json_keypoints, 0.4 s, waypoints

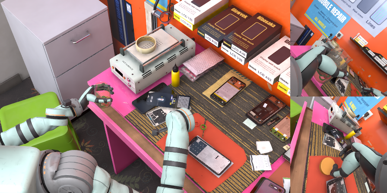R 411 -478 62, -1 1 -100, 100 7 -1, 18, tips 14 18 91, 14 60 92, 6 37 62. L 502 -250 143, 1 -100 2, -100 -1 3, 29, tips 13 -11 106, 18 -56 104, 4 -50 105. Camera -422 -506 1262, 63 9 -77, 7 -100 -6
{"right": {"points": [412.3, -479.5, 181.8, 392.0, -479.6, 62.0, 429.9, -476.9, 61.6], "thumb": [13.6, 18.1, 90.7], "index": [13.8, 60.5, 91.5], "middle": [5.6, 37.0, 62.2]}, "left": {"points": [501.0, -130.1, 140.6, 477.1, -250.2, 143.5, 526.4, -249.9, 142.0], "thumb": [13.1, -11.3, 105.7], "index": [18.5, -56.2, 103.6], "middle": [4.1, -50.1, 104.8]}}

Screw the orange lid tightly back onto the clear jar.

{"right": {"points": [411.0, -482.9, 177.8, 390.7, -484.1, 58.0, 428.8, -481.1, 57.6], "thumb": [13.6, 17.9, 90.7], "index": [13.6, 60.5, 91.5], "middle": [5.6, 37.0, 61.5]}, "left": {"points": [501.4, -130.0, 140.6, 484.9, -250.1, 143.1, 519.5, -249.9, 142.1], "thumb": [15.4, -39.3, 101.6], "index": [17.2, -38.6, 98.6], "middle": [3.6, -41.6, 101.6]}}
